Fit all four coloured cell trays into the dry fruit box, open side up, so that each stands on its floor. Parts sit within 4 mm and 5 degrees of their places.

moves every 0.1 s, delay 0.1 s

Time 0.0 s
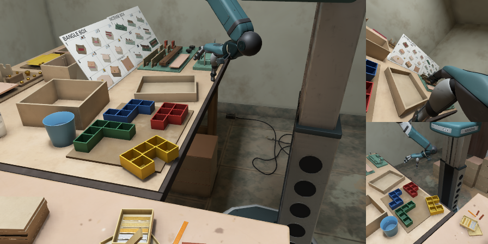C529 R516594519470588537451452573096t515488623i521606624m504606625e512498531

hold
R503498496498500498500
R508494490495500495500
R503485497495499495500
R492474511498499496500
R480467525502498499500
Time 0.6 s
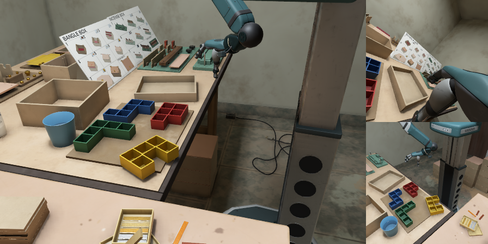C529 R517589518475591532448459575096t515488623i521606624m504606625e512492532

R471464534505498502500
R466463537505498503500
R464464537505497503500
R462464535505497504500
R459463532505496504500
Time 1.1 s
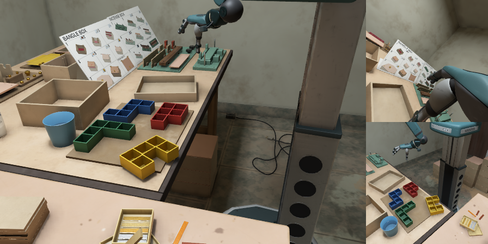C529 R500570537470588538446452569096t515488623i521606624m504606625e510460531

R456462528504495503500
R454462524502495502500
R451464517500494500500
R447468510498492498500
R446478498496491495500
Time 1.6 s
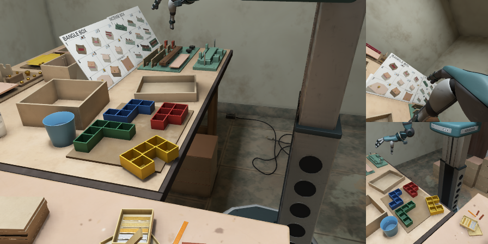C529 R471548550464586537440449561096t515488623i521606624m504606625e511429515

R447491485493489492500
R456507470491488490500
R467522458490488488500
R480534452490489486500
R490540451490490486500
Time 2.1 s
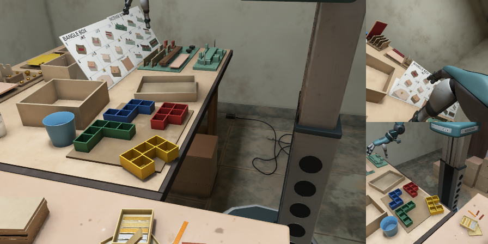C529 R451555533478596516420473553096t515488623i521606624m504606625e504426503

R498543453491491487500
R506544456493492488500
R510540461494493489500
R512534465495494491500
R511526472496496493500
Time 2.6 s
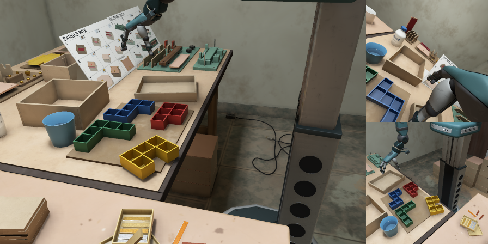C529 R455576512497600502410496543096t515488623i521606624m504606625e494436498

R510519480497497495500
R506512488498498497500
R503505495
hold
R500499500500500500500
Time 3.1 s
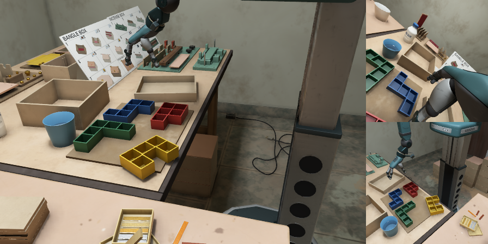C529 R459583505503600499408504540096t515488623i521606624m504606625e489442495

hold
B500500502
B500500506
B500500513
B500500520
B500500526
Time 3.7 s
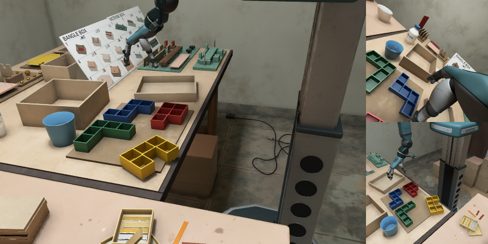C529 R457583500503600499407504536096t515488623i521606624m504606625e488441492

R500500499 B500500531
B499500537
B499500543
B500500549
B500500554
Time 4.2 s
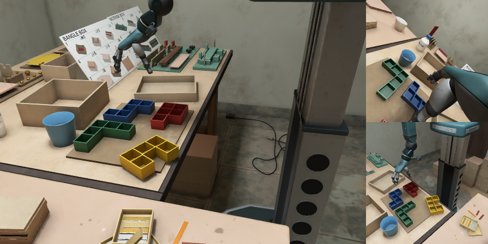C529 R453583482503600499403504522096t515488623i521606624m504606625e484441479

R499500500 B499500558
R500500499 B499500563
B499500567
B500500571
B500500574
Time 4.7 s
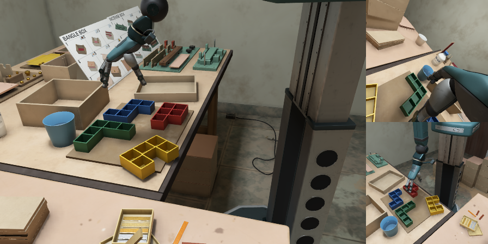C529 R451583455504600500400504500096t515488623i521606624m504606625e483441461

B499500577
B499500579
B499500581
B499500583
B499500584
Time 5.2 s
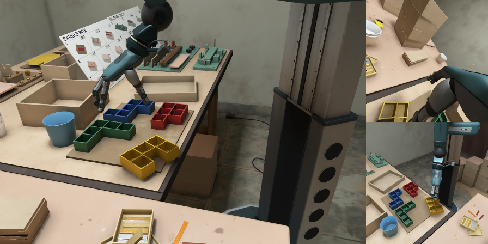C529 R458583418503600501404504471096t515488623i521606624m504606625e486441434

B500500584
B499500585
R500500499 B499500585
B499500583
B499500582
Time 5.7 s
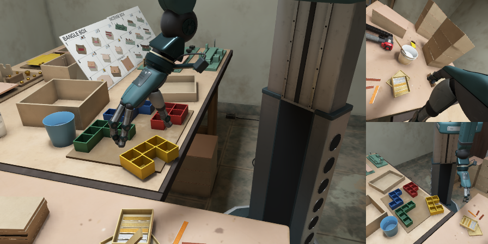C529 R477583383503600502419504442096t515488623i521606624m504606625e499441407

B499500580
B500500578
B500500575
R500500500 B499500572
B499500568
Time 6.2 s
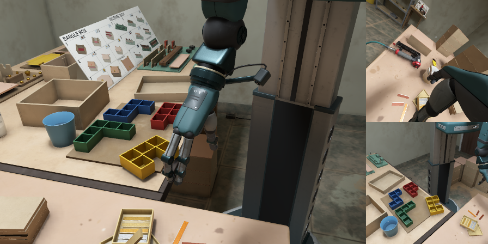C529 R507583356502600503442504419096t515488623i521606624m504606625e523441384

B499500564
B499500560
B500500555
B500500550
R499500500 B500500544
